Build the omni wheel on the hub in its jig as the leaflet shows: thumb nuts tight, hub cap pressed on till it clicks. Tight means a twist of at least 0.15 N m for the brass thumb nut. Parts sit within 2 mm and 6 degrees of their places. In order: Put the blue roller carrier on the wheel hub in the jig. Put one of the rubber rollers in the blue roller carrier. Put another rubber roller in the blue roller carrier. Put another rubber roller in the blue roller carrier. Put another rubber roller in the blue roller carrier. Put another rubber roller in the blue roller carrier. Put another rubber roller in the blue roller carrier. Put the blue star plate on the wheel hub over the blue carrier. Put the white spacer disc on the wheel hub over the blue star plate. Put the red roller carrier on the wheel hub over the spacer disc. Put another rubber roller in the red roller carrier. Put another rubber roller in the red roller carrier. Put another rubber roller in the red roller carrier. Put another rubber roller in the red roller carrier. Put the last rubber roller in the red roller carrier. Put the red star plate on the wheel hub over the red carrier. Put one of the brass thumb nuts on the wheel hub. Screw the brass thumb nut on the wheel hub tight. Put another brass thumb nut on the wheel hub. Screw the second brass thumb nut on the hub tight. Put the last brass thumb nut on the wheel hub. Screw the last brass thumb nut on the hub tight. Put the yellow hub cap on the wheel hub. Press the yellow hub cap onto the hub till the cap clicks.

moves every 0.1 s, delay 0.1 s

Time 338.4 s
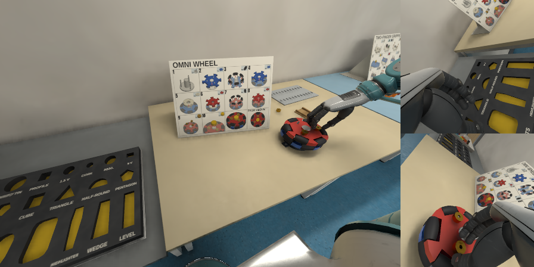C544 R608583346496600501400496505027t515526624i524568625m506568625e626541279 L391564254500600500479500402031t515476625i524430626m506430625e377556173 E477544

R500501500499480499500
R501501500499488499500
R500501500500490499500
R500501500500490499500
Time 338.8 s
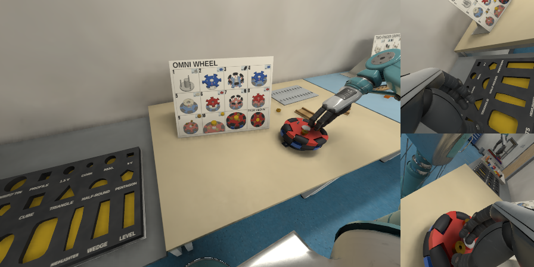C544 R608583346496600499405496468027t515526624i524568625m506568625e621541290 L391564254500600500479500402031t515476625i524430626m506430625e377556173 E477544

R500500500500489499500
R500501500499489499500
R499501500499489500500
R499501500500489500500
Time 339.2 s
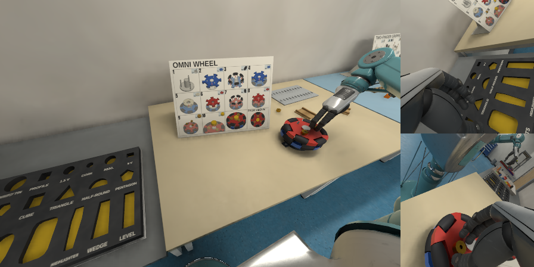C544 R608583346497600499411497454027t515526624i524568625m506568625e618542294 L391564254500600500479500402031t515476625i524430626m506430625e377556173 E477544

R500500500500489500500e495492507
R500501500500486499500
R501502501500480499500e490480513
R501503500500481499500
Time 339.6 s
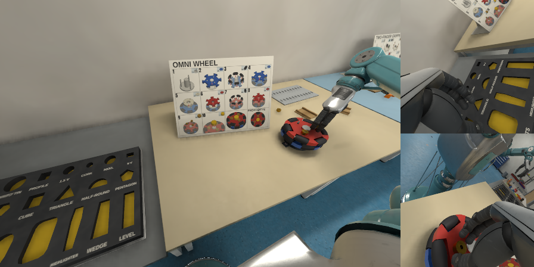C544 R608583346497600498420496440027t515526624i524568625m506568625e616539297 L391563254500600500479500402031t515476625i524430626m506430625e377556173 E477544

R501502500500489500500
hold
hold
hold
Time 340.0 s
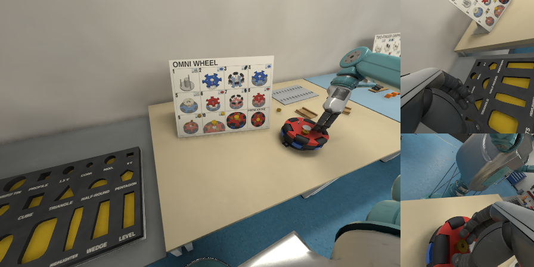C544 R608584346497600498433497426027t515526624i524568625m506567625e613534300 L391563254500600500479500402031t515476625i524430626m506430625e377556173 E477544

Re500493499
Re500495499
Rt500505500i500497500m500495500
hold
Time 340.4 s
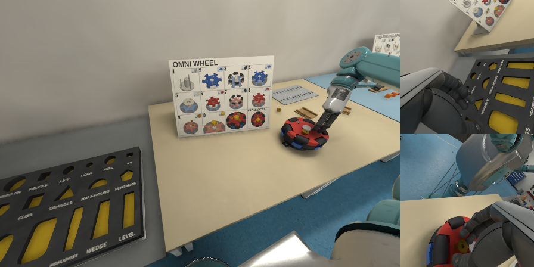C544 R608584346497600498432497426027t515526624i524568625m506567625e613533300 L391563254500600500479500402031t515476625i524430626m506430625e377556173 E477544

Ri500497500m500495500
Rt500504500i500496500m500496500
Rt500499500
Ri500496501m500500499
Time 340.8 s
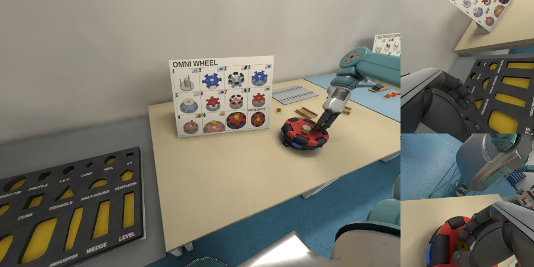C544 R608584346497600498432497426017t515531625i524564625m506562626e613533300 L391563254500600500479500402031t515476625i524430626m506430625e377556173 E477544

Rt500503499i500501500m500498499
R501500500t501509498i499499499m500496498
Rt501512497i499497498m500494498
Rt501509498i499497499
R500500499500512499500
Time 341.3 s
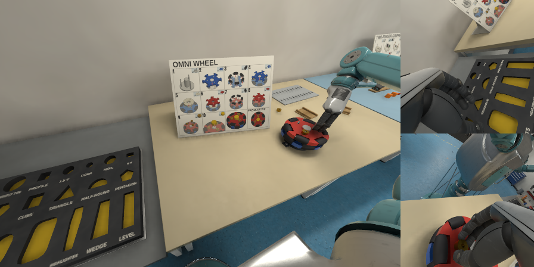C544 R608584346497600498432497426015t515532624i524562625m507562625e613533300 L391563254500600500479500402031t515476625i524430626m506430625e377556173 E477544

R500500499499532499500t500507498
R500500499499547500500
R501500498500553501500t501509497m499494498
R500500499501554500500t502511497i500497499e526538451
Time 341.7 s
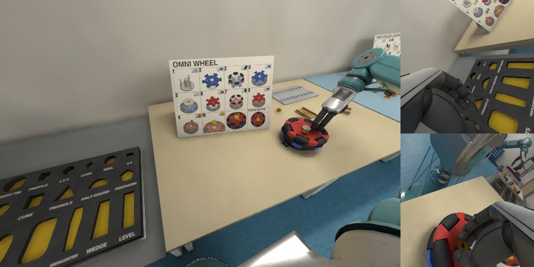C544 R608584346498600498410497457014t514532624i523562625m507561625e619537293 L391563254500600500479500402031t515476625i524430626m506430625e377556173 E477544

R500500499501554500500t503512497m499493497
R500499499500554500500
R499500499500554501500i499496499
R499500499501554501500m500494498
